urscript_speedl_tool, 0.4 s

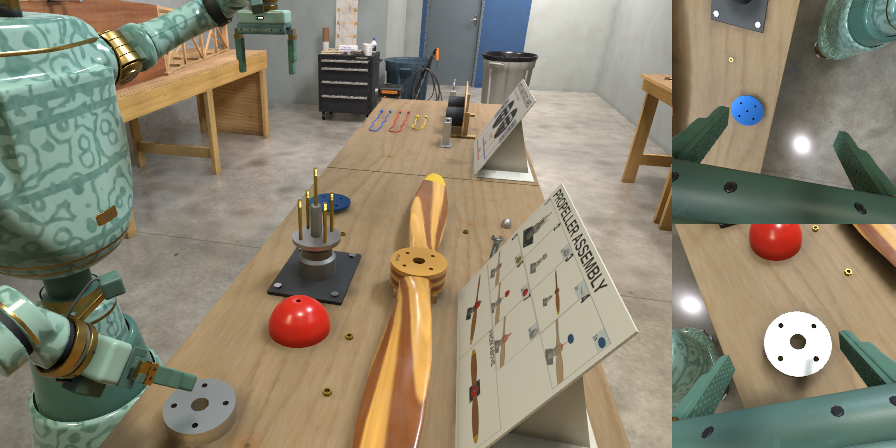R -244 469 494, 46 73 50, 84 -18 -51, 110. L -158 162 1139, 0 100 0, -97 0 24, 110. Base. Camera 1433, 0 44 90, 100 0 0

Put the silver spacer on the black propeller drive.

speedl(in_tool([-0.064, 0.035, 0.021, -0.05, 0.22, 0.57]), a=5) # right
rq_move(0) # right
speedl(in_tool([0.000, 0.000, 0.000, 0.00, 0.00, 0.00]), a=5) # left
rq_move(0) # left
set_base([-0.001, -0.001, -0.002])
